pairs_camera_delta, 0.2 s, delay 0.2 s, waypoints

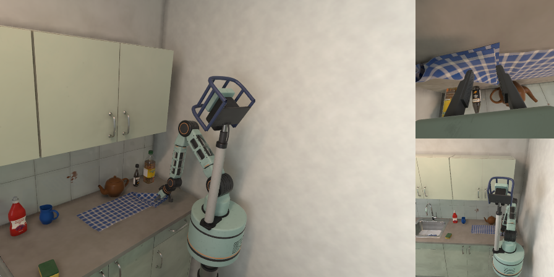R -362 436 1828, -61 62 50, -48 22 -85, 40. Camera 1982, 14 -94 -31

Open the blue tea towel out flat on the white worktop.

position x=-4 y=+22 z=+16 rotation rx=-0.5 ry=+0.0 rz=-0.2 grip=+1
